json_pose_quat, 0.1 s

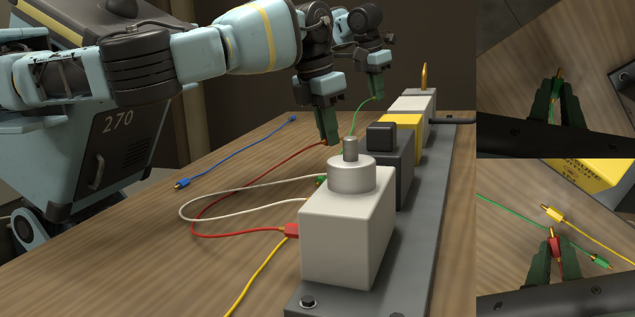R 573 0 61, 12 12 -98, 72 -69 0, 14. L 575 467 63, 12 13 -98, 72 -70 0, 14. Base. Camera 804 -784 263, -46 84 -27, 89 45 -9
{"right": {"position": [0.573, 0.000, 0.061], "rotation": [0.033, -0.916, -0.390, -0.082], "gripper": 0.014}, "left": {"position": [0.575, 0.467, 0.063], "rotation": [0.037, -0.917, -0.388, -0.082], "gripper": 0.014}, "base": [0.000, 0.000, 0.000]}

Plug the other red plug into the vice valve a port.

{"right": {"position": [0.578, -0.018, 0.061], "rotation": [0.028, -0.940, -0.330, -0.084], "gripper": 0.000}, "left": {"position": [0.575, 0.463, 0.063], "rotation": [0.030, -0.944, -0.319, -0.084], "gripper": 0.000}}
